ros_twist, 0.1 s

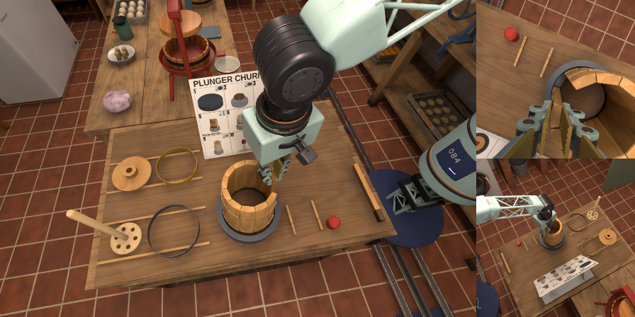R 890 48 1065, -5 -1 -100, 96 27 -5, 15. Camera 1009 291 1593, -6 -50 -86, -99 16 -2

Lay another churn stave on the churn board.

twist: {linear: {x: 0.002, y: 0.000, z: 0.080}, angular: {x: 0.00, y: 0.00, z: 0.00}}
gripper: {position: 0.000}
